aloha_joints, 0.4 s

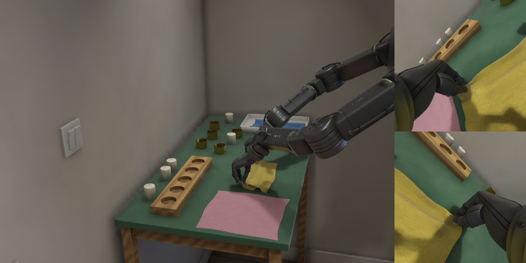R joints 59 24 -91 74 27 -54 74, 596 -86 24, 0 0 -100, 100 0 0, 0, tips 13 34 105, 18 43 106, 2 41 107, -11 39 103, -24 40 92. L joints 54 26 -82 76 25 -54 67, 596 104 25, 0 0 -100, -100 1 0, 0, tips 13 -33 105, 18 -43 106, 3 -42 107, -10 -38 102, -23 -40 92. Torso joints 863. Base. Camera 262 1504 749, 31 -88 -35, -95 -32 -5
[0.940, 0.457, -1.436, 1.327, 0.435, -0.948, 1.176, 0.00, 0.013, -0.033, 0.105, 0.018, -0.043, 0.106, 0.003, -0.042, 0.107, -0.010, -0.038, 0.102, -0.023, -0.040, 0.092, 1.031, 0.411, -1.588, 1.298, 0.474, -0.941, 1.296, 0.00, 0.013, 0.034, 0.105, 0.018, 0.043, 0.106, 0.002, 0.041, 0.107, -0.011, 0.039, 0.103, -0.024, 0.040, 0.092, 0.863, 0.000, 0.000, 0.000]

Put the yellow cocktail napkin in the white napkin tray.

[0.999, 0.478, -1.406, 1.382, 0.512, -1.021, 1.121, 0.00, 0.017, -0.067, 0.087, 0.015, -0.022, 0.095, 0.004, -0.030, 0.100, -0.010, -0.039, 0.102, -0.023, -0.040, 0.092, 1.089, 0.435, -1.555, 1.356, 0.551, -1.002, 1.240, 0.00, 0.017, 0.068, 0.086, 0.015, 0.023, 0.096, 0.005, 0.029, 0.100, -0.011, 0.039, 0.102, -0.024, 0.040, 0.092, 0.864, 0.000, 0.000, 0.000]
